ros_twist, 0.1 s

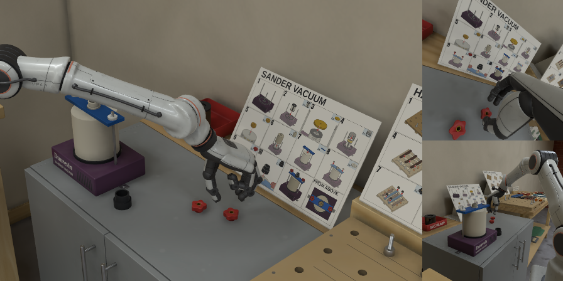R 540 -598 73, -1 2 -100, 82 -58 -2, 42, tips 22 35 176, 34 99 178, 9 98 177, -14 57 92, -30 56 83. Base. Camera -686 -1413 1114, 70 50 -51, 59 -81 1

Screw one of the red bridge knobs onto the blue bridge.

twist: {linear: {x: 0.012, y: -0.019, z: -0.056}, angular: {x: -0.01, y: 0.00, z: -0.05}}
gripper: {position: 0.047}
thumb: {thumb_x: 0.000, thumb_y: 0.000, thumb_z: 0.000}
index: {index_x: 0.000, index_y: 0.000, index_z: 0.000}
middle: {middle_x: 0.000, middle_y: 0.000, middle_z: 0.000}
ring: {ring_x: 0.000, ring_y: 0.000, ring_z: 0.000}
little: {little_x: 0.000, little_y: 0.000, little_z: 0.000}
cmd_vel: {linear: {x: 0.000, y: 0.000}, angular: {z: 0.00}}
